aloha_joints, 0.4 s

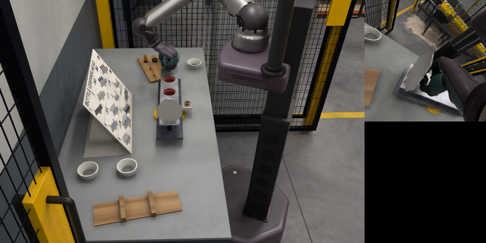R joints 43 83 62 90 -67 97 -157, 437 -78 153, -1 -1 -100, -95 -30 1, 15, tips 11 26 125, 18 68 126, 6 45 69, -10 42 61, -22 41 56. Torso joints 865. Base. Camera -146 1282 1033, 27 -72 -63, -93 -36 0
[0.757, 1.445, 1.081, 1.570, -1.167, 1.687, -2.748, 0.16, 0.011, 0.026, 0.125, 0.018, 0.068, 0.126, 0.006, 0.045, 0.069, -0.010, 0.042, 0.061, -0.022, 0.041, 0.056, 0.865, 0.000, 0.000, 0.000]

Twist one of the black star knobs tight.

[0.758, 1.444, 1.083, 1.570, -1.166, 1.686, -2.748, 0.21, 0.017, 0.022, 0.124, 0.014, 0.072, 0.126, 0.006, 0.045, 0.069, -0.010, 0.042, 0.061, -0.022, 0.041, 0.056, 0.865, 0.000, 0.000, 0.000]
